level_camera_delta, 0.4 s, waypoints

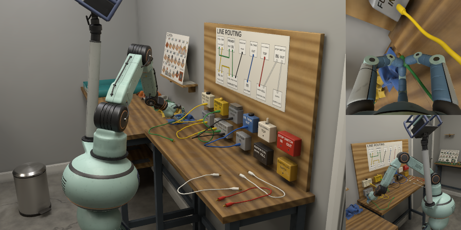R 42 670 2089, 70 63 35, -56 78 -28, 7, tips 0 -8 130, 12 5 132, -12 4 133. Base. Camera 714, -1 29 96, 100 2 0

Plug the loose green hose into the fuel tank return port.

R504451494501503497493t500500501i486496490m515499489
